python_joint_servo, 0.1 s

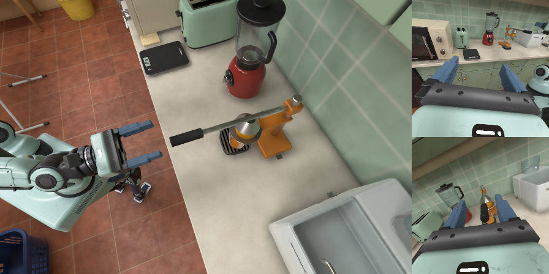R joints 50 -55 -18 139 120 24 51, 92 -505 334, 69 -72 3, -71 -68 -18, 65. L joints -2 -23 -37 109 56 90 66, 237 278 299, 49 -86 -14, -87 -48 -9, 94. Torso joints 280. Camera -22 -705 753, 37 19 -91, 41 -91 -3
right.servo_j([0.865, -0.966, -0.317, 2.424, 2.101, 0.427, 0.891])
right.gripper.move(0.065)
left.servo_j([-0.033, -0.393, -0.637, 1.896, 0.978, 1.563, 1.161])
left.gripper.move(0.094)
torso.move(0.280)

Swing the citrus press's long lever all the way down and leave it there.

finish()
